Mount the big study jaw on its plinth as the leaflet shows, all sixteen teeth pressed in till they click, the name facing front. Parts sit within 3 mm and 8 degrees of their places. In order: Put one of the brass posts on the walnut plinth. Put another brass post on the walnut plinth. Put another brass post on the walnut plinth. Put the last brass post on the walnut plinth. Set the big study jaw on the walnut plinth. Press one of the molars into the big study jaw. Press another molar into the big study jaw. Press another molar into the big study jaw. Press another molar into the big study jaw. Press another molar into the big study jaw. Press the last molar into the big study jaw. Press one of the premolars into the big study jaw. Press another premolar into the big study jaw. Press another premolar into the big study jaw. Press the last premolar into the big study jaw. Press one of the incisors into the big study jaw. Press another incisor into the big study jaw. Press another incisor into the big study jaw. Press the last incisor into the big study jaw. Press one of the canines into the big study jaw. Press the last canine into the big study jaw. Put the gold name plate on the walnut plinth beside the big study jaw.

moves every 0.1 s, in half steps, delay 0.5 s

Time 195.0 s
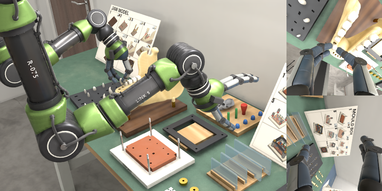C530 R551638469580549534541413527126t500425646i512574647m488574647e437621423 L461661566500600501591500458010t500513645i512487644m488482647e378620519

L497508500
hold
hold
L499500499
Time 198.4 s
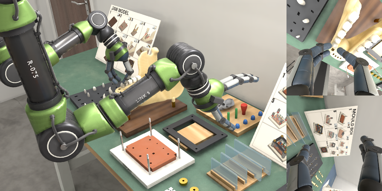C530 R551638469580549534541413527126t500425646i512574647m488574647e437621423 L460661567500600501591500458015t500517645i512485645m488483646e379620520

L425538600501510501500
L425546597501510501500
L428550595501510501500
L429554587501510501500
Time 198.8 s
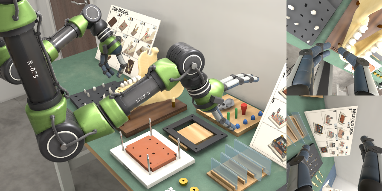C530 R551638469580549534541413527126t500425646i512574647m488574647e437621423 L452660580501600501589500455018t500518646i512483646m488483646e380619525

L435552582501510501500
L439552572501510501500
L449548562
L457546550500506500500
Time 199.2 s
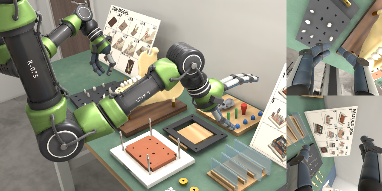C530 R551638469580549534541413527126t500425646i512574647m488574647e437621423 L441665595501600501587500450018t500518646i512483646m488483646e380618530

L468540539
L479536527
L487530513
L494522506503500500500
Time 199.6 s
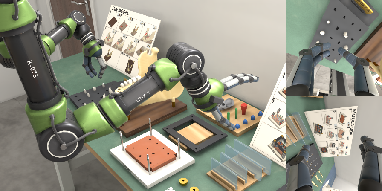C530 R551638470580549534541413527126t500425646i512574647m488574647e437621423 L429676611500600501583500445018t500518646i512483646m488483646e381615542

hold
hold
L499500496
hold
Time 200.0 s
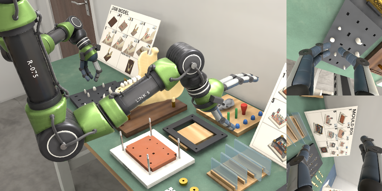C530 R551638470580549534541413527126t500425646i512574647m488574647e437621423 L424683617500600500582500443018t500518646i512483646m488483646e381613547

hold
hold
hold
hold
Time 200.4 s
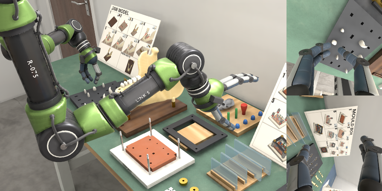C530 R551638470580549534541413527126t500425646i512574647m488574647e437621423 L423685618500600501582500443018t500518646i512483646m488483646e381613547

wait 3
L497514497
L496530499
L497540497
L497540497
L499532496
L497522497
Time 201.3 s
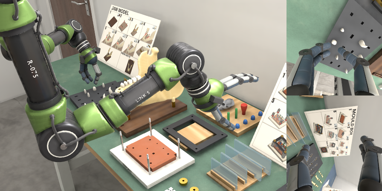C530 R551638470580549534541413527126t500425646i512574647m488574647e437621423 L423686618500600501582500443018t500518646i512483646m488483646e381613547

L497512497
hold
hold
hold
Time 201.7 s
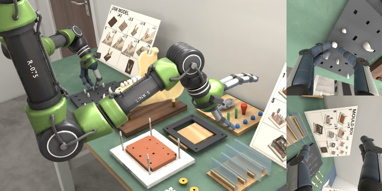C530 R551638470580549534541413527126t500425646i512574647m488574647e437621423 L423692617500600501582500443018t500518646i512483646m488483646e381612549

Lt500496500i500503500
Lt500494499i500507498
Lt500493499
Lt500493498i500507497
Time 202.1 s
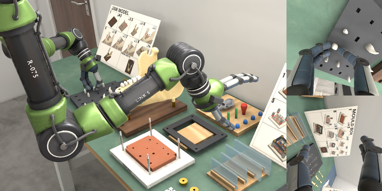C530 R551638469580549534541413527126t500425646i512574647m488574647e437621423 L423694617500600501582500443018t500518646i512483646m488483646e381612549

Lt500493497i500506497
Lt500493497
hold
Lt500495498
Lt500495499i500507498
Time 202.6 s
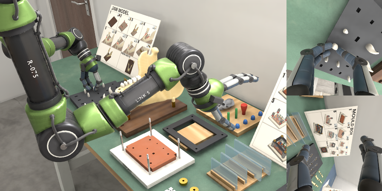C530 R551638470580549534541413527126t500425646i512574647m488574647e437621423 L423694617500600501582500443011t500513645i512487645m488483646e381612549

hold
hold
L499494499
L500492500
L500484500
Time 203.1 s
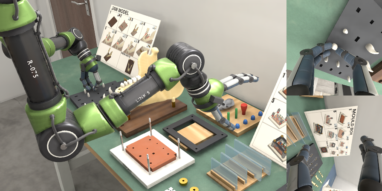C530 R551638469580549534541413527126t500425646i512574647m488574647e437621423 L423694617500600501582500443010t500511644i512487645m488483646e381612549

L500476500
L500466497
L501456490
L511444474
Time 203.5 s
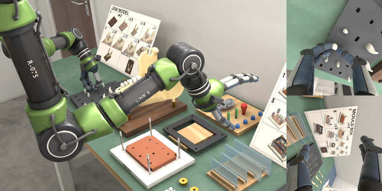C530 R551638469580549534541413527126t500425646i512574647m488574647e437621423 L423694617500600501582500443009t500511645i512487645m488483646e381612549

L523434459
L539426440500496500500
L550424426
L557426413499494501500
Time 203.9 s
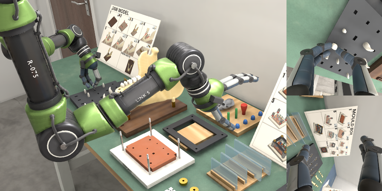C530 R551638470580549534541413527126t500425646i512574647m488574647e437621423 L423689617500600501582500443009t500511645i512486646m488483646e381613547

L562430407500494500500
L565436401499492499500
L566440400499492499500
L569442400499492499500
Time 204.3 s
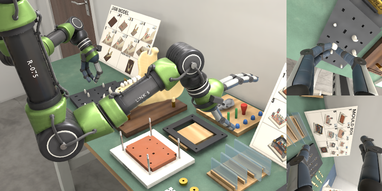C530 R551638470580549534541413527126t500425646i512574647m488574647e437621423 L427679611500600502583501444009t500511645i512486646m488483646e380615541

L569444400499492499500
L570448398499494499500
L573452398499494499500
L575460397499494499500
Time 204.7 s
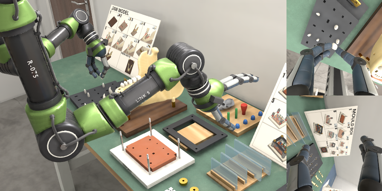C530 R551638469580549534541413527126t500425646i512574647m488574647e437621423 L439667593500600502585501448009t500511645i512486646m488483646e379619529

L573468398500492500500
L568478404
L562486413499494499500
L551500424
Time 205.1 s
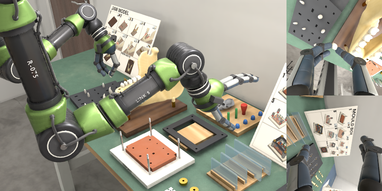C530 R551638469580549534541413527126t500425646i512574647m488574647e437621423 L450659579500600502587501451009t500511645i512487646m488483646e379619524

L540512436
L528524454499498499500
L516530471
L508530486
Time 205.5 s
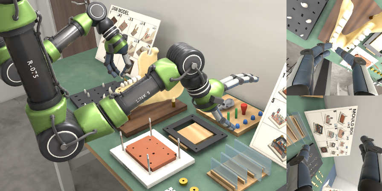C530 R551638469580549534541413527126t500425646i512574647m488574647e437621423 L464654561499600502589501455009t500511645i512487646m488483646e380620520

L501526493
hold
L499508499
hold
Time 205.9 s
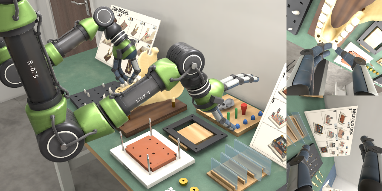C530 R551638469580549534541413527126t500425646i512574647m488574647e437621423 L470657552500600501590501456009t500511645i512487646m488483646e381620518

hold
hold
hold
hold
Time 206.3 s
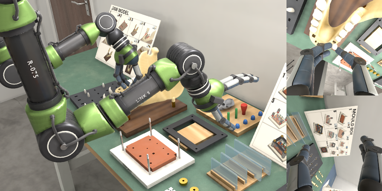C530 R551638469580549534541413527126t500425646i512574647m488574647e437621423 L470660551500600501590500456009t500511645i512487646m488483646e380620518

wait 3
L497504500500502500500
L496508501500504500500
L496510501
L496510501
L497510500
L497510500
L499508499
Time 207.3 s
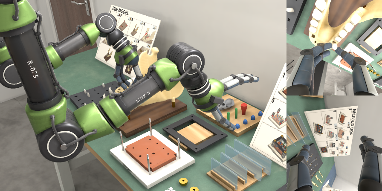C530 R551638469580549534541413527126t500425646i512574647m488574647e437621423 L470661551500600501590500456009t500511645i512487646m488483646e380620518

L499508499
L499506499
hold
L497504500
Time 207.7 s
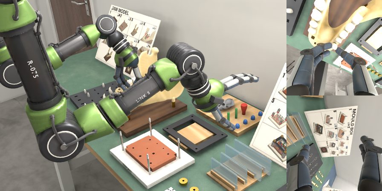C530 R551638469580549534541413527126t500425646i512574647m488574647e437621423 L470663552500600501589500454009t500511645i512487646m488483646e380620518

L497502500
hold
hold
hold
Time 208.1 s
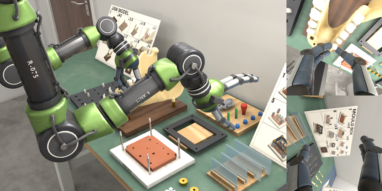C530 R551638469580549534541413527126t500425646i512574647m488574647e437621423 L470664552500600501589500454009t500511645i512487646m488483646e380620518

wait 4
L497502500
L497504500
L496508501
L496510501
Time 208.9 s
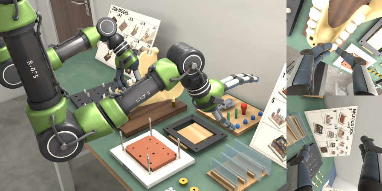C530 R551639469580549534541413527126t500425646i512574647m488574647e437621423 L470665552500600501589500454009t500511645i512487646m488483646e380620517

L497512500
L497512500
hold
hold
Li500505498
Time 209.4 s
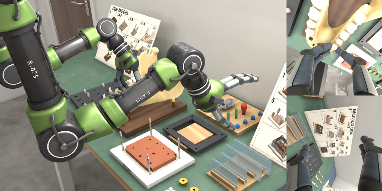C530 R551638469580549534541413527126t500425646i512574647m488574647e437621423 L470666552500600501589500454009t500511645i512487646m488483646e380620517

hold
hold
L496506501t500498499i500503499
L496502501t500501500i500501500
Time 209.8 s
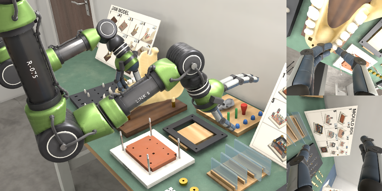C530 R551638469580549534541413527126t500425646i512574647m488574647e437621423 L470666552500600501589500454009t500511645i512487645m488483646e380620517

L496500501t500502500i500499500m500498500
L497498500t500503500i500497500m500497500
L497496500t500502500
hold
L499494499i500501500m500500501
L499492499m500503500
L499484499
L496476499
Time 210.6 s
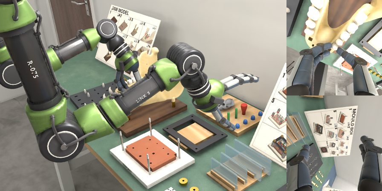C530 R551639469580549534541413527126t500425646i512574647m488574647e437621423 L470666552500600501589500454014t500514645i512485645m488481646e380620517

L492472503t500503500i500499501
L480474509i500498501
L457474522500494500500
L428478537500488500500t500502500
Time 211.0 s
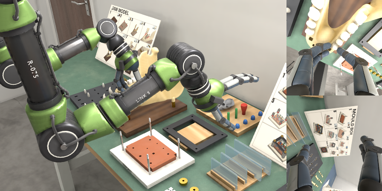C530 R551638469580549534541413527126t500425646i512574647m488574647e437621423 L470666552500600501589500454015t500515645i512485645m488481647e380620517

L403490554500480500500
L386506563501474501500
L382524567501472501500
L384536566501470501500
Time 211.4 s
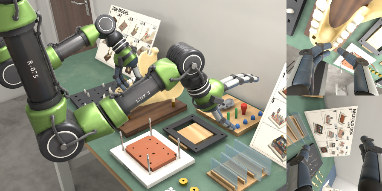C530 R551639469580549534541413527126t500425646i512574647m488574647e437621423 L468661553500600501589500455016t500517645i512484646m488483646e378620517

L387550566501468501500
L391560564501468501500
L399564561501470501500
L409564557501472501500
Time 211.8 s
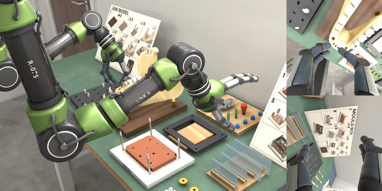C530 R551638469580549534541413527126t500425646i512574647m488574647e437621423 L453660562500600501594500465018t500518645i512484646m488483646e370621512

L422560549501476501500
L436556541501480501500
L451552531
L465546522501492501500
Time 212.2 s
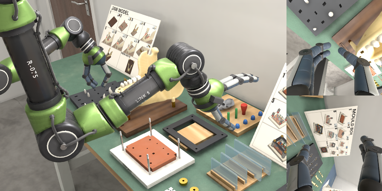C530 R551638469580549534541413527126t500425646i512574647m488574647e437621423 L434668573500600501598500483018t500519645i512484646m488483646e365621506

L479536513
L492526506
L496516501
L499506499501500499500
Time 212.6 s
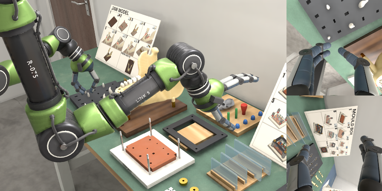C530 R551638469580549534541413527126t500425646i512574647m488574647e437621423 L422678581500600500600500496018t500519645i512484646m488483646e365621504

L499502499
hold
hold
hold
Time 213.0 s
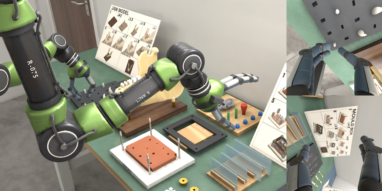C530 R551638469580549534541413527126t500425646i512574647m488574647e437621423 L418684583499600501600501498018t500519645i512484646m488483646e366621505

hold
hold
hold
hold
hold
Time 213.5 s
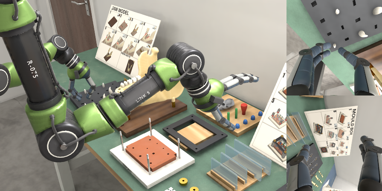C530 R551638469580549534541413527126t500425646i512574647m488574647e437621423 L418685583500600501600500498018t500519645i512484646m488483646e366621505

hold
L500514500
L503530500t500497499i500502499m500502499
L503540500t500498500i500502500m500503500
L500538500t500499500i500501500m500501500
L500532500t500497499i500502500m500502500
L499524499t500501500i500499500m500499500
Lt500498500i500501500m500502500
Lt500499501i500501501
Lt500499500i500501500m500501500
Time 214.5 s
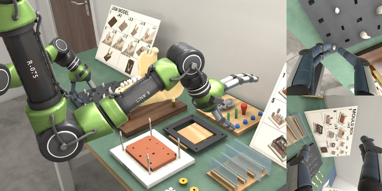C530 R551638469580549534541413527126t500425646i512574647m488574647e437621423 L419689583500600501600500498015t500517645i512485646m488484646e366621505

L499500499t500496499i500504499m500503499
Lt500499500i500501500m500500501
Lt500497499i500502499m500502499
Lt500496500i500501500m500505498
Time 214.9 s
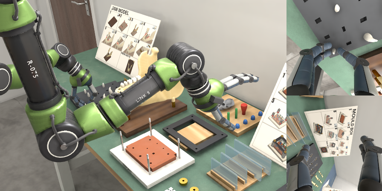C530 R551638469580549534541413527126t500425646i512574647m488574647e437621423 L419694583500600501600500498013t500516645i512485646m488485646e367621506

Lm500505498
Lt500496500m500505498
Lt500495499m500505498
Lt500494498m500505498
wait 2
